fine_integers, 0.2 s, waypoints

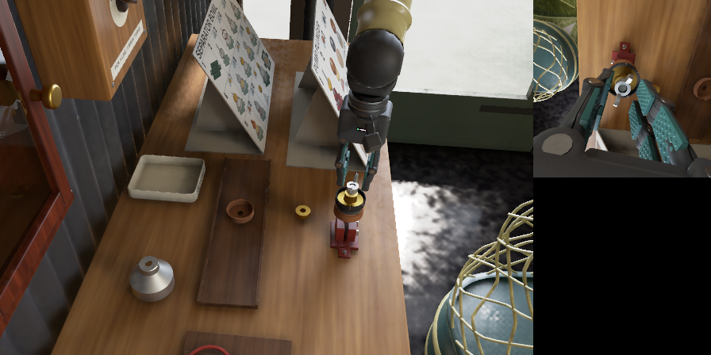R 640 102 957, 0 1 -100, 96 -27 0, 32. Base. Camera 801 801 1585, 0 -74 -68, -100 -1 1
63985,10154,95670,-24965,-18995,-71,3179,0,0,0

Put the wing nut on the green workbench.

64041,10065,94566,-26459,-16872,103,0,-8,0,-2
